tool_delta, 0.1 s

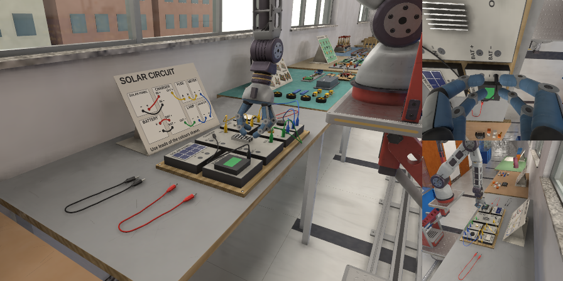R 125 333 894, -16 95 -25, 87 2 -50, 22, tips 18 -20 131, 18 18 128, -18 18 147, -18 -18 147. Base. Camera 451, 0 37 93, 100 1 0

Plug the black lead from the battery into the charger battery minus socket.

R506482489502515490501t500499500i500499500m500500500r500499500
